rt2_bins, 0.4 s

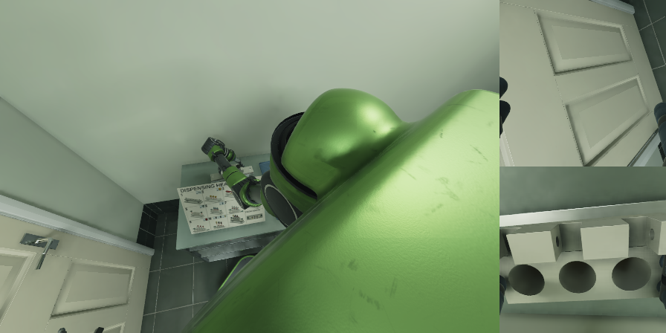R 530 -446 125, -4 -3 -100, 61 79 -5, 126, tips 0 -77 144, 12 67 147, -12 67 147. L 427 422 172, 68 18 -71, -68 -18 -71, 126, tips 0 75 145, 12 -74 147, -12 -74 147. Base. Head -52 55. Camera 77 -57 980, 35 -45 -82, -79 -61 0

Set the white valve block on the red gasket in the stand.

0 128 128 126 128 128 128 22 128 104 121 128 152 123 128 153 123 128 128 128 128 128 128 0 128 128 128 128 128 128 128 128 128 128 128 128 128 128
